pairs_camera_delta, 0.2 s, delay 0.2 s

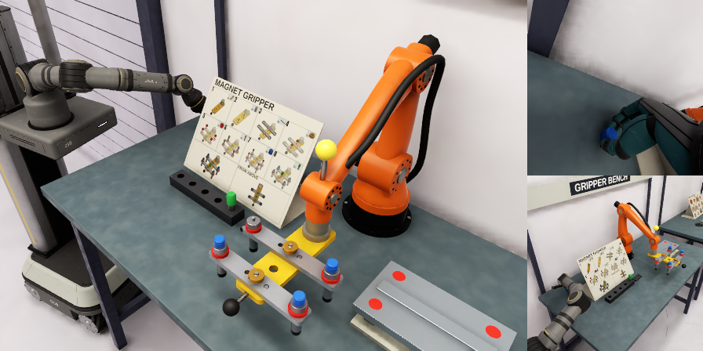R -166 -155 1491, -1 81 59, 100 -3 6, 16, tips 13 25 104, 18 54 105, 3 53 106. Base. Camera 782, 1 -80 -60

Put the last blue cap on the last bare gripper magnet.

position x=-7 y=-34 z=-30 grip=-15 thumb thumb_x=+0 thumb_y=+8 thumb_z=-2 index index_x=+0 index_y=-4 index_z=-1 middle middle_x=+0 middle_y=-4 middle_z=-1 | base forward=+0 left=+0 turn_left=+0.0
